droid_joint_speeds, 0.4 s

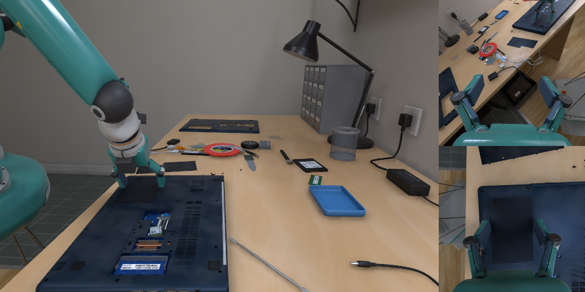R joints 43 12 125 26 33 63, 375 -370 34, 33 35 -88, 76 -65 2, 78. L joints 7 22 108 54 58 38, 497 89 197, 18 -87 -46, -95 -2 -32, 96. Torso joints 416. Camera 140 -926 300, 62 73 -29, 76 -65 0

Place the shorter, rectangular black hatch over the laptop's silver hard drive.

[0.03, -0.01, 0.02, 0.03, 0.01, -0.06, 0.22, 0.00, 0.00, 0.00, 0.00, 0.00, 0.00, 0.00, 0.000]
